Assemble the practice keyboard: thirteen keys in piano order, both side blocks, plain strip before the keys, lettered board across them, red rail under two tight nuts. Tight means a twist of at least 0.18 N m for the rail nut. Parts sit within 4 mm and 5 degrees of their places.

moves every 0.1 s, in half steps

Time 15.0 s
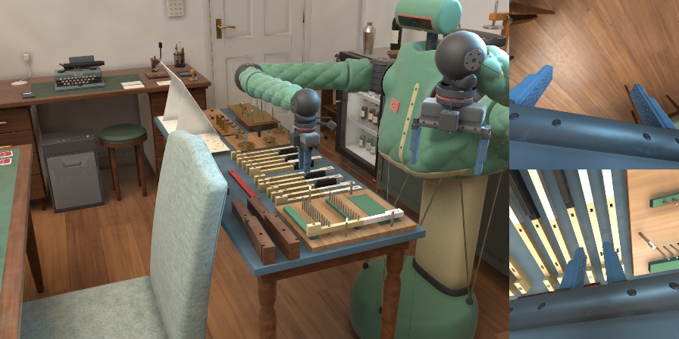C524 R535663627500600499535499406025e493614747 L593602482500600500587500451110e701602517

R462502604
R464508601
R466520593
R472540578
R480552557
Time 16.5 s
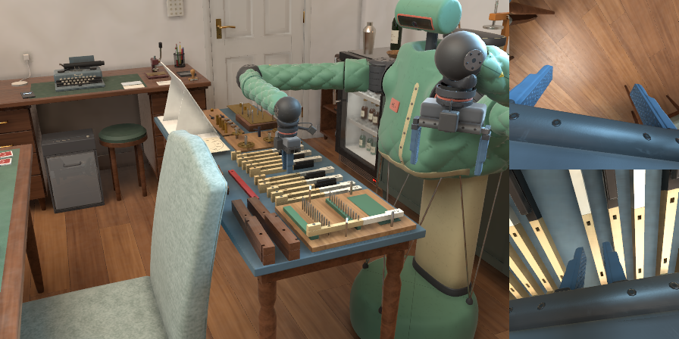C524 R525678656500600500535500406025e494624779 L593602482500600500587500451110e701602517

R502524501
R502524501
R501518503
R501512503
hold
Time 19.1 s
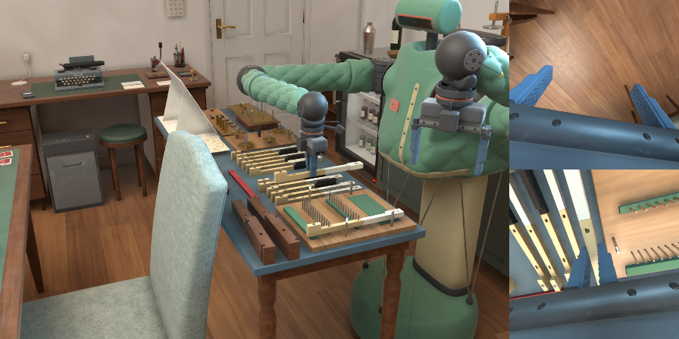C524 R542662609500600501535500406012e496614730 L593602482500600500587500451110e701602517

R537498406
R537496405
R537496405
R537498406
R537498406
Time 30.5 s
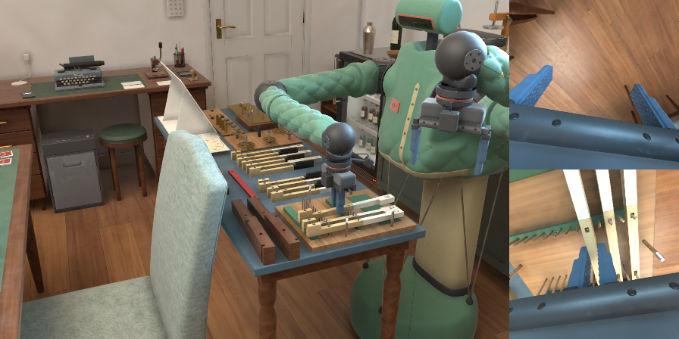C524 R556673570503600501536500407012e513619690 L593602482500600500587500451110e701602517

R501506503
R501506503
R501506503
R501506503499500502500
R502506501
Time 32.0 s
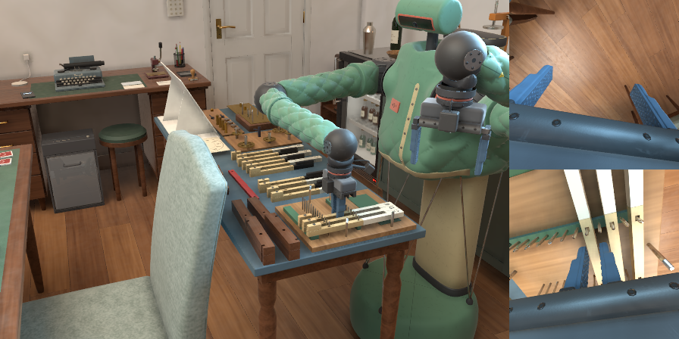C524 R556677570500600500535500406017e513620690 L593602482500600500587500451110e701602517

hold
R501490503
R501478503
R499460511
R494442524
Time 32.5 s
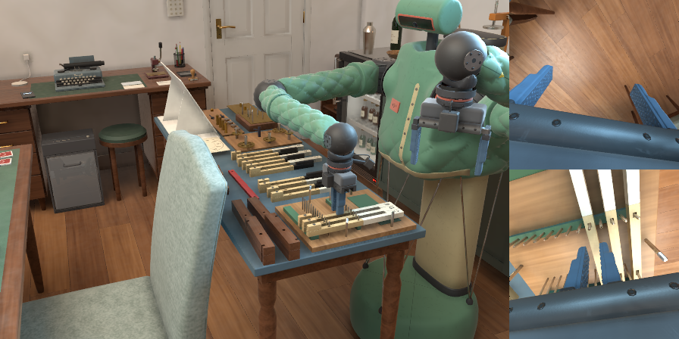C524 R555671571500600500535500406017e512618690 L593602482500600500587500451110e701602517

R484442548
R473456576
R465472595500500500509
R464486601
R464494601
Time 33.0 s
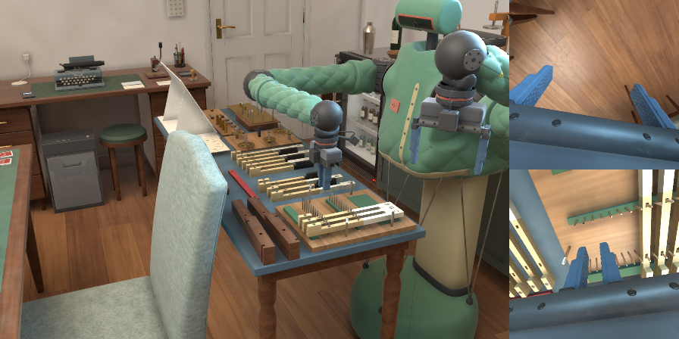C524 R548663591500600499535499406018e503613709 L592602482500600500587500451110e701602517

R466498597
R465498599
R464498601
R464498601
R464498601
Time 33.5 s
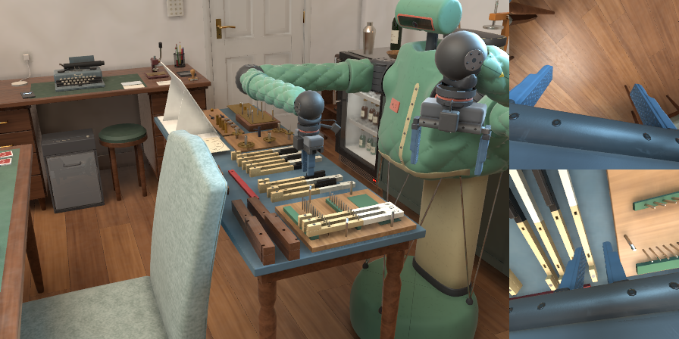C524 R538663620500600499535499406026e495614736 L593602482500600500587500451110e701602517

R463498598
R463498598
R464498601
R465498599e498500596
R465498599
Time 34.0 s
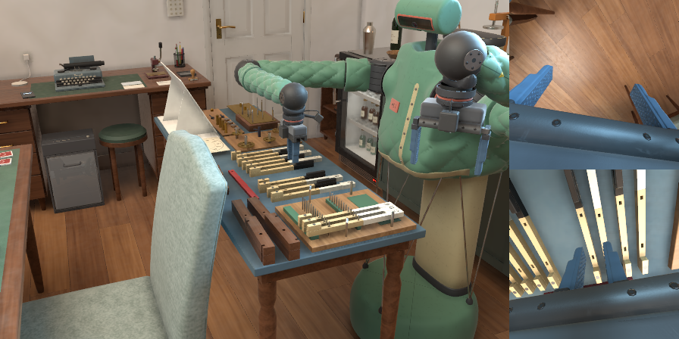C524 R528663647500600499535499406026e493615766 L593602482500600500587500451110e701602517

R464496601
R464498601
R462498600
R463498598
R463498603e526500599
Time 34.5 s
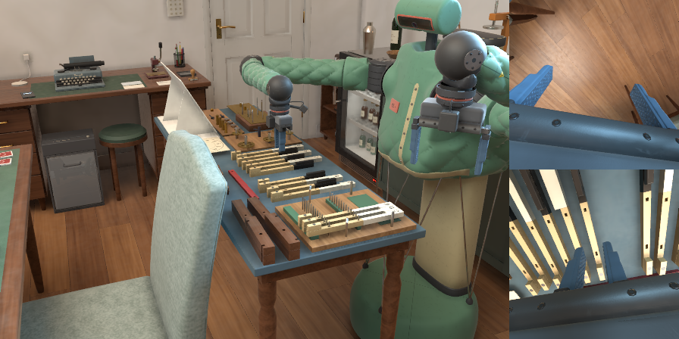C524 R519663671500600499535499406026e497617796 L593602482500600500587500451110e701603517

R465504599
R466512597
R468528589
R473544570
R484550544
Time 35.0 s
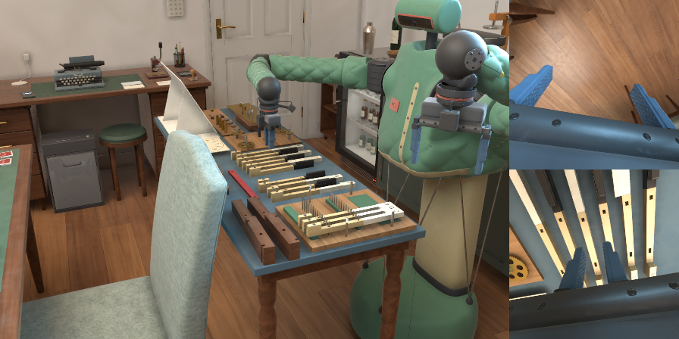C524 R510671696500600500535499406026e507620821 L593602482500600500587500451110e701602517

R494540520
R500522504
hold
R501500503
hold
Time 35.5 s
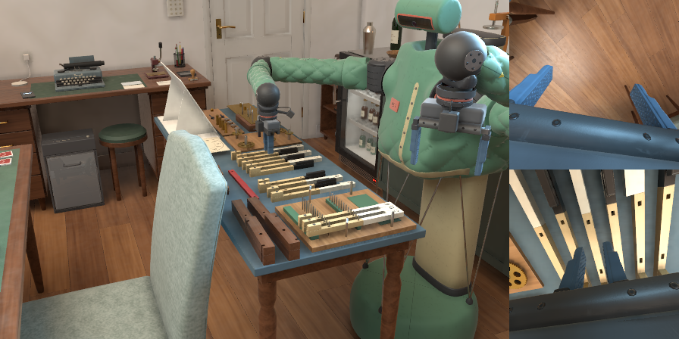C524 R509676697500600500535500406026e508623824 L593602482500600500587500451110e701602517

hold
R501504503
R501512503e496502494
R501520503
R500522500
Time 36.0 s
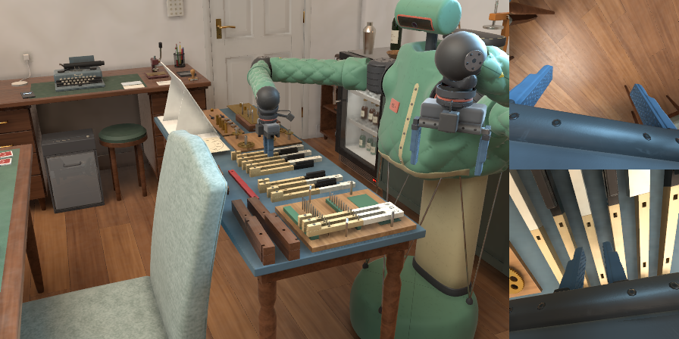C524 R509679698500600500535500406026e508624824 L593602482500600500587500451110e701603517

R502520501
R501516503
R501508503
hold
hold
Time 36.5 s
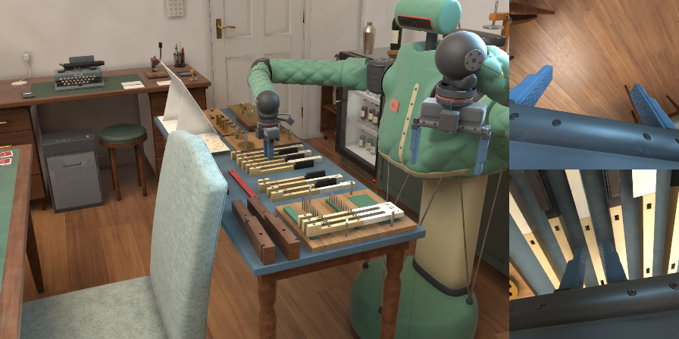C524 R509682697500600500535500406026e508626824 L593602482500600500587500451110e701603517

R501496503500500500474
hold
hold
hold
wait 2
R502486501
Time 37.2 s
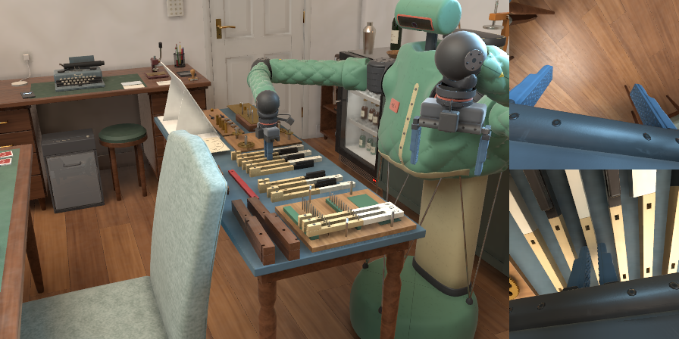C524 R509682697500600500535500406012e508626824 L593602482500600500587500451110e701603517

R502470501
R503444499
R505424494
R513420471e479464458
R522430444e468464430
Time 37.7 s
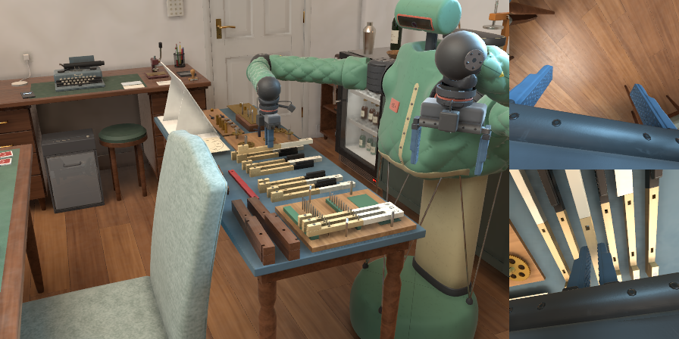C524 R510669696500600500535500406012e506619820 L593602482500600500587500451110e701602517

R531448422e461472404
R537472411499500502500 Le489492499
R537484405
R537492405
R538498407
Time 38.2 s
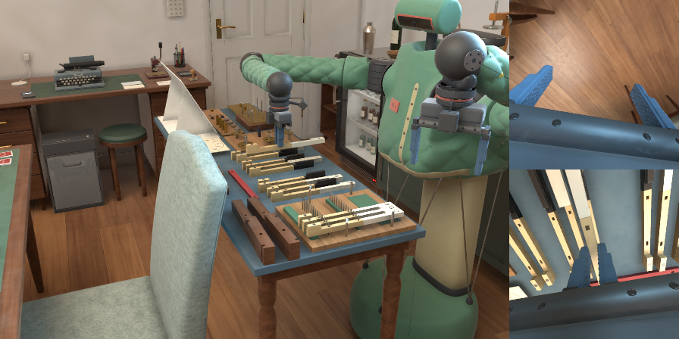C524 R519660670500600500535500406012e497614794 L592602482500600500587500451110e701602517

R538498407
R539498406
R539498406499498502500e489498385
R537496405e495492387
R540496404
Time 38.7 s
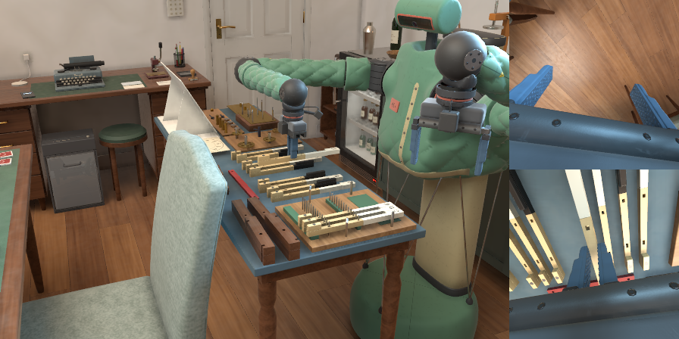C524 R529660643499600500536501407012e493612764 L593602482500600500587500451110e702602517

R539496406
R537496406
R537496406
R537496409
R539496406497500501500
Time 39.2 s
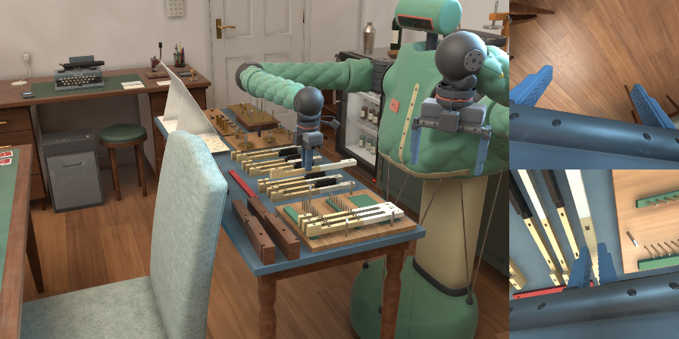C524 R538660619499600500536501407012e495612735 L593602482500600500587500451110e701602517

R539496406
R537496405
R537498406498500504500
R537500406
R537500409
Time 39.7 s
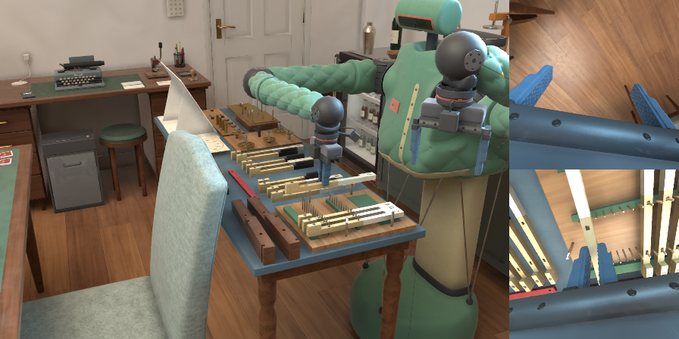C524 R549660589498600500536501407012e504611707 L593602482500600500587500451110e701602517

R532506420
R528512431
R516518459
R508518484
R501510498
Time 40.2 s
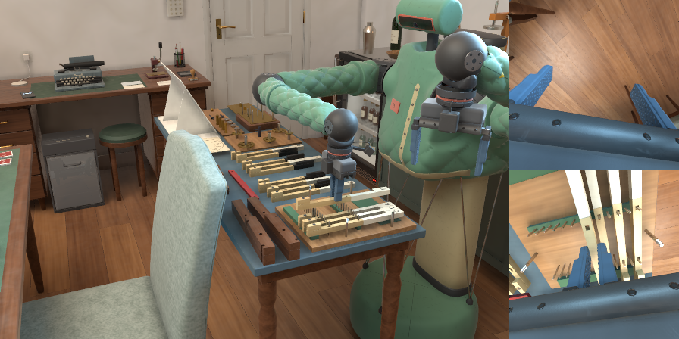C524 R555665574497600500536500407012e511613693 L593602482500600500587500451110e701602517

hold
hold
hold
hold
R501500503
